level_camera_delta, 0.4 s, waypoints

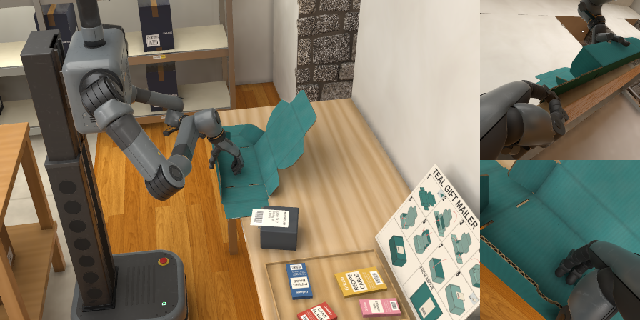R -94 1191 1660, -28 96 -4, 93 28 23, 65, tips 17 6 124, 27 87 125, 6 88 124, -16 86 121. L -165 1290 1993, 66 54 -52, -43 84 34, 0, tips 35 -77 94, 30 -110 120, 6 -40 65, -13 -38 59. Base. Camera 2021, -2 57 82, 100 3 0

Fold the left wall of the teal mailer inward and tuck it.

R496516496497499507487t500505501i500500501m500500501r500500500 L503501499500500500500t500499500i500500500m500500501r500501501 B500500500
